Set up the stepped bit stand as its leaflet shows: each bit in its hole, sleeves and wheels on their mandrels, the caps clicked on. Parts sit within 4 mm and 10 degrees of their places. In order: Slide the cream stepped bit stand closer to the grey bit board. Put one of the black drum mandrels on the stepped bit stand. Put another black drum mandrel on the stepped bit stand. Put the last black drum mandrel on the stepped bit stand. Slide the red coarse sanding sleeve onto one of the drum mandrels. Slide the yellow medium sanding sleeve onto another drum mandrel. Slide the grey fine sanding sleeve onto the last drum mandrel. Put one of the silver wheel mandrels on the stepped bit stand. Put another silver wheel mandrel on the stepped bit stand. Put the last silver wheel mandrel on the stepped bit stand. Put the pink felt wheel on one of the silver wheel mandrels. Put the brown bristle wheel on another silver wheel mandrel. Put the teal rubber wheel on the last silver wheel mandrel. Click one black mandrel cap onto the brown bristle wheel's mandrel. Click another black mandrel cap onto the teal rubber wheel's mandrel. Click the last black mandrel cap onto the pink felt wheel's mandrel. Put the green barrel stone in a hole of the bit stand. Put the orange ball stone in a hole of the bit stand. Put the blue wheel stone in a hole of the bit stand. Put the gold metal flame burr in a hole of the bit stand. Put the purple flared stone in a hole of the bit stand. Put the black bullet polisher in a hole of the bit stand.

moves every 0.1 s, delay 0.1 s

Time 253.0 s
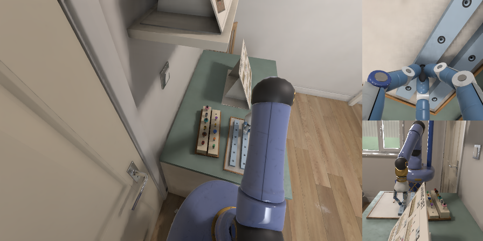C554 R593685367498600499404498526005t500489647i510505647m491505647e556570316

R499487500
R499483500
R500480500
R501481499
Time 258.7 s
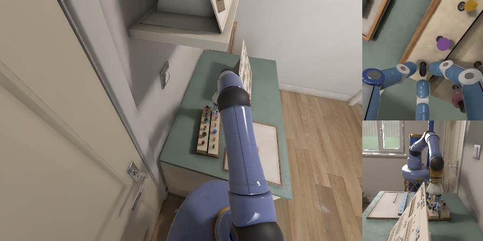C554 R554677398498600499401498517022t500481647i516509647m484510647e538582323

R511460482500495500500t500485500i513508500m487507500
R516461475500494500500t500483500i515509500m485509500
R520465470499493500500t500483500i516509500m484509500e504464477
R521467468499492500500t500483500i516509500m484510500e504466475
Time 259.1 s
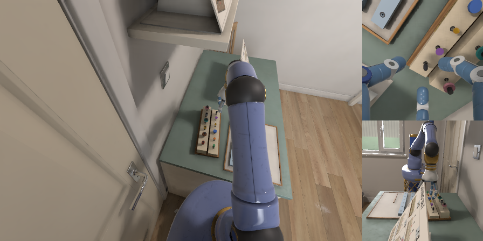C554 R560660388498600500400498508060t500461647i533519647m467519647e539565314

R518472471499493500500t500483500i516509500m484509500
R515479478499495500500t500487500i513507500m487507500
R510488487499497500500t500492499
R504495494
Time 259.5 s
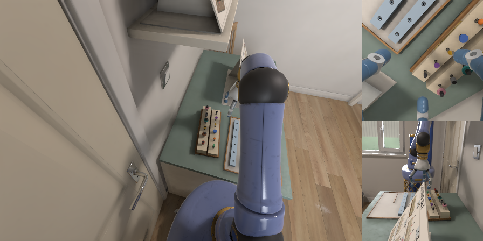C554 R566651378498600500400498500097t500443647i549528647m451528647e542556306

hold
hold
hold
hold
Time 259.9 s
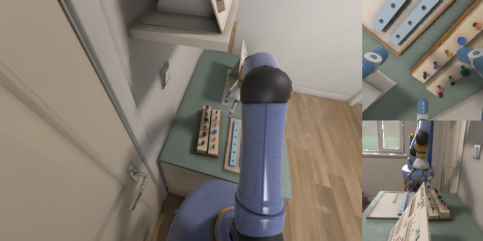C554 R567651377498600499400498500100t500442646i550529647m450529647e542556306

hold
hold
hold
hold
